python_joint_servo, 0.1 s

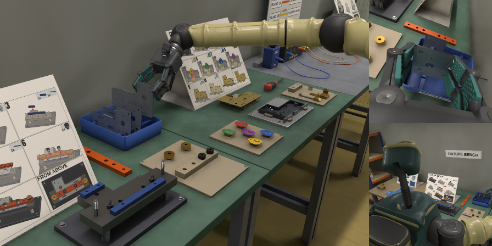R joints 85 46 86 68 145 68 96, 913 -241 145, 1 82 -58, 100 0 1, 62. Torso joints 631. Camera 186 718 594, 47 -77 -42, -84 -54 5
arm.servo_j([1.486, 0.803, 1.509, 1.178, 2.524, 1.179, 1.677])
arm.gripper.move(0.062)
torso.move(0.631)

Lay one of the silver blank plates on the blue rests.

arm.servo_j([1.522, 0.747, 1.501, 1.097, 2.505, 1.337, 1.601])
arm.gripper.move(0.053)
